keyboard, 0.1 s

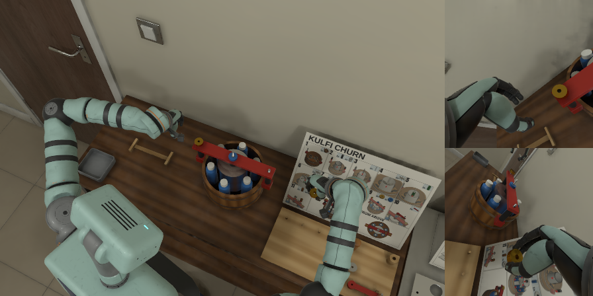R 245 1147 500, 0 100 0, -50 0 87, 23, tips 13 21 104, 18 56 105, 3 57 105. L -188 1089 708, 0 100 0, -27 0 -96, 38, tips 13 -14 104, 18 -64 105, 4 -64 105. Base. Camera 1352, -3 86 50, 100 4 0

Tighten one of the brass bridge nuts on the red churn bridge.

R> a15 r9 w9 q4 x14 L> d5 f2 q4
